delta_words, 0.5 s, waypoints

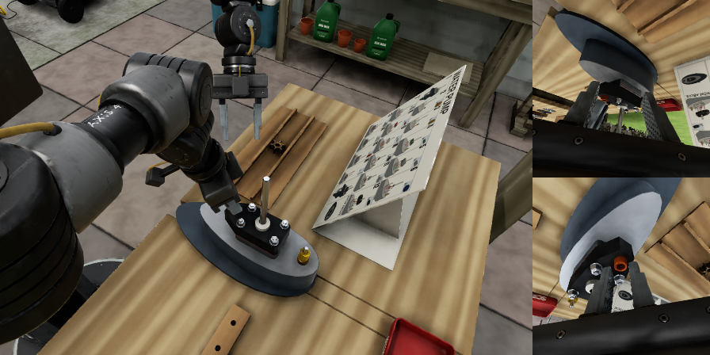R -37 513 357, 29 95 12, -38 0 93, 21. L -27 488 513, 6 78 -63, 100 0 9, 54. Base. Camera 1468, 4 77 63, 100 -5 0

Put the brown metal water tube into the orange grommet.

R left 7 up 16 near 14 tipaway 0 L right 0 B500500500
